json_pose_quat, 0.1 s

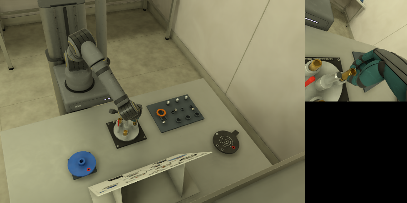R 394 170 90, -2 3 -100, -65 76 4, 10, tips 12 28 104, 20 52 105, 5 48 105. Base. Camera 1074 -185 1085, -56 36 -75, 42 90 12
{"arm": {"position": [0.394, 0.170, 0.090], "rotation": [0.002, 0.349, -0.937, -0.019], "gripper": 0.010, "thumb": [0.012, 0.028, 0.104], "index": [0.020, 0.052, 0.105], "middle": [0.005, 0.048, 0.105]}, "base": [0.000, 0.000, 0.000]}

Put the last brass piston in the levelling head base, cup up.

{"arm": {"position": [0.396, 0.170, 0.089], "rotation": [0.008, 0.348, -0.936, -0.053], "gripper": 0.000, "thumb": [0.012, 0.035, 0.102], "index": [0.019, 0.047, 0.104], "middle": [0.005, 0.046, 0.105]}}
